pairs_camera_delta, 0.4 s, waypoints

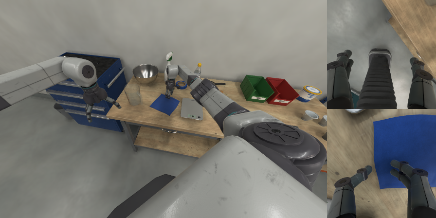R 56 -119 975, -2 67 75, -51 64 -58, 41, tips 0 -30 145, 12 28 146, -12 28 146. L -303 16 577, -2 67 74, 83 -41 39, 126, tips 0 75 145, 12 -74 147, -12 -74 147. Camera 683, 2 -67 -75

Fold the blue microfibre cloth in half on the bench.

R: position x=-1 y=+13 z=+11 grip=+1 thumb thumb_x=+0 thumb_y=+0 thumb_z=+0 index index_x=+0 index_y=+0 index_z=+0 middle middle_x=+0 middle_y=+0 middle_z=+0 | L: position x=+0 y=+0 z=+0 rotation rx=+0.1 ry=+0.0 rz=+0.0
